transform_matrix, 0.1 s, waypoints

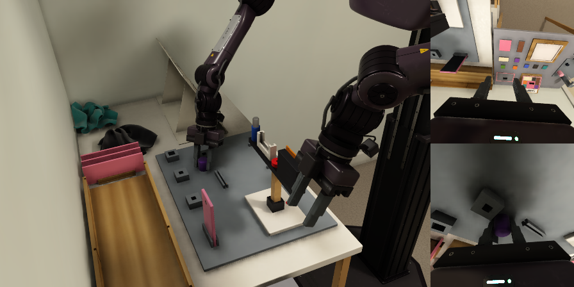R 530 -216 31, 24 24 -94, -70 71 0, 34. L 495 299 271, 42 0 -91, 1 100 1, 48. Base. Camera 801 734 777, -26 -79 -56, -93 35 -6
right matrix: -0.666 -0.705 0.244 0.530 -0.663 0.710 0.239 -0.216 -0.341 -0.002 -0.940 0.031; gripper: 0.034
left matrix: -0.907 0.013 0.421 0.495 0.015 1.000 0.002 0.299 -0.421 0.008 -0.907 0.271; gripper: 0.048
base: 0.000 0.000 0.000

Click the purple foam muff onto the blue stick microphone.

right matrix: -0.668 -0.705 0.239 0.530 -0.663 0.709 0.238 -0.215 -0.338 0.000 -0.941 0.032; gripper: 0.000
left matrix: -0.908 0.013 0.419 0.495 0.015 1.000 0.002 0.298 -0.419 0.008 -0.908 0.271
base: 0.000 0.001 0.000
